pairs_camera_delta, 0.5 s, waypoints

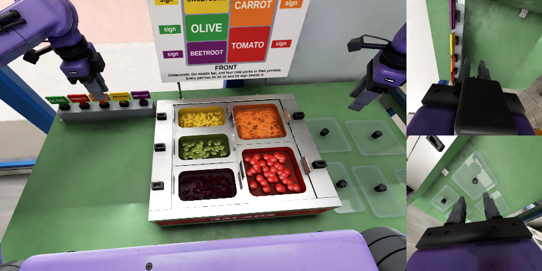R 426 -99 522, 0 54 84, 44 -76 48, 40. L -291 -124 534, 0 52 85, 7 85 -52, 21. Base. Head -4 58. Camera 1360, 0 -53 -85

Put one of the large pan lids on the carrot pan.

R: position x=+1 y=+87 z=+135 rotation rx=-0.1 ry=+0.0 rz=+0.1 | L: position x=+0 y=+0 z=+0 rotation rx=+0.0 ry=+0.0 rz=-0.1 | base forward=+0 left=+0 turn_left=+0.0 | head pan=+0.0 tilt=-0.1
